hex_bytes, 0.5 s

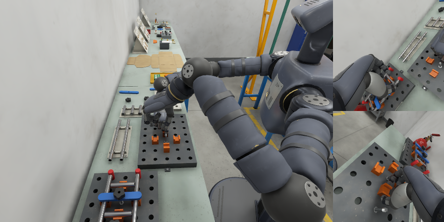R 2 585 678, 0 100 -1, 7 -1 -100, 18, tips 15 24 124, 15 70 125, 6 45 63, -10 42 56, -22 41 51. L -21 369 457, 0 100 0, 95 0 -30, 17, tips 15 -25 125, 15 -69 125, 7 -43 75, -10 -40 66, -22 -39 60. Base. Camera 1504, 1 57 82, 100 -1 0

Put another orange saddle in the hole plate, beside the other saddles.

8057CE68680180281DC367FE7D38007FF82F8018007EF87E8067EC8477F77EE83C800800800800800800D47800800800800800800800800800800800800800800800800800800
